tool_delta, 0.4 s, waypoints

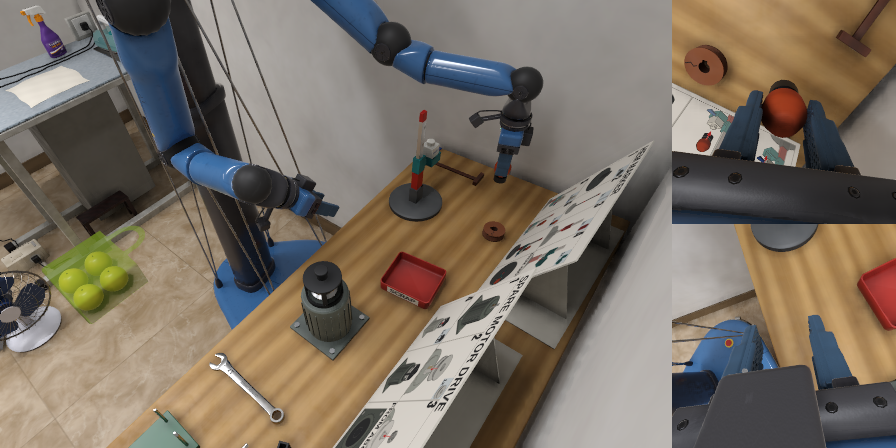R -77 679 709, 55 71 45, 63 0 -77, 45. L 374 717 856, 0 100 0, 36 0 93, 39. Base. Camera 855, -6 72 69, 100 8 0

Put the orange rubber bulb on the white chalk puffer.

R555500444 L500500421500500500462 B500500500
